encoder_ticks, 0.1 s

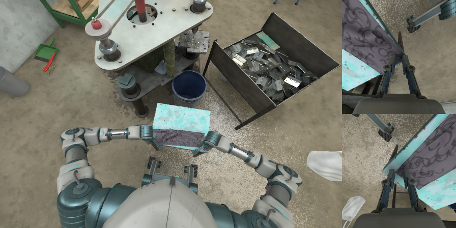R joints 55 45 -77 118 49 -85 -67, 374 -171 511, -1 -1 -100, 68 73 -2, 21. L joints 56 46 -82 121 46 -83 -50, 352 161 512, 0 -1 -100, -82 58 -1, 17. Torso joints 158. Base. Head 10 69. Camera 209 10 1424, 35 6 -93, 17 -98 0
2670,2565,1171,3386,2600,1080,1287,21,2683,2572,1118,3430,2575,1098,1479,17,158,0,0,2048,2162,2830

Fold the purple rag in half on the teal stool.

2669,2565,1170,3386,2599,1081,1287,21,2682,2571,1118,3429,2573,1100,1479,17,158,0,0,2048,2162,2830
